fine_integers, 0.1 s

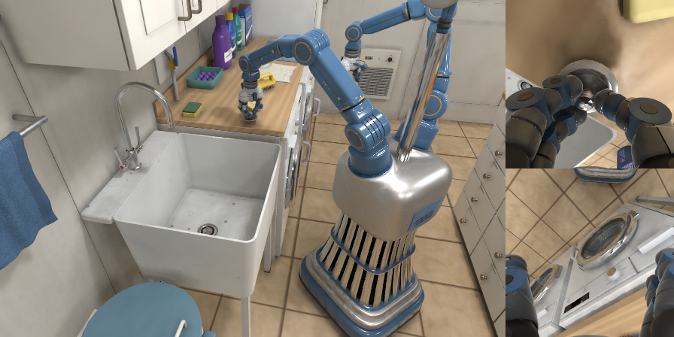R 397 -99 1041, 0 0 -100, 0 100 0, 115, tips 0 -72 116, 15 70 117, -15 70 117. L 529 329 958, 0 0 -100, -8 -100 0, 7, tips 0 15 114, 16 -15 117, -16 -14 116. Camera -598 1019 1650, 68 -42 -61, -53 -85 -1
39743,-9908,104103,-2,-31407,1,11460,0,-7165,11575,1529,7046,11743,-1529,7045,11743,52883,32932,95846,-31373,1256,28,745,0,1532,11394,1623,-1547,11659,-1566,-1398,11569

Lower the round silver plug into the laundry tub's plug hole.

39730,-9896,104104,-5,-31410,3,11460,0,-7162,11576,1532,7043,11744,-1532,7043,11744,52773,33263,97606,-31371,1261,26,0,0,1165,11206,1419,-1059,11442,-1394,-1197,11468
